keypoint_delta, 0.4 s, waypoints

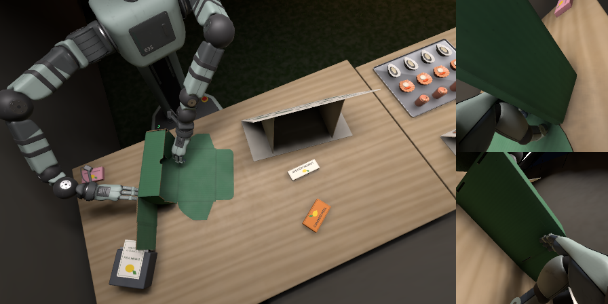R -417 881 182, 37 93 -2, 93 -37 -5, 81, tips 13 -31 89, 18 110 90, 4 112 91, -11 111 87. L -248 937 359, 0 100 0, 40 0 91, 30, tips 12 -19 104, 17 -62 105, 4 -61 105, -10 -62 102. Base. Camera 1732, -6 93 36, 100 6 0

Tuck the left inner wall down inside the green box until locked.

R498501501500500501500500501t500500500i500500500m500499500r500500501 L499502501502499504498500496t502503501i500500500m500500500r500500500 B500500500
